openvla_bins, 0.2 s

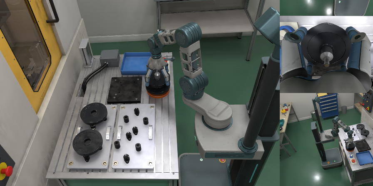R 111 -101 1642, 9 71 70, -74 52 -43, 154, tips 0 -85 158, 86 0 158, 0 88 158, -87 0 159. Base. Camera 1203, -9 -71 -70

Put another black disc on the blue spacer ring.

129 131 130 128 128 128 221 128 128 128 128 128 128 128 128 128 128 129 128 128 128 128
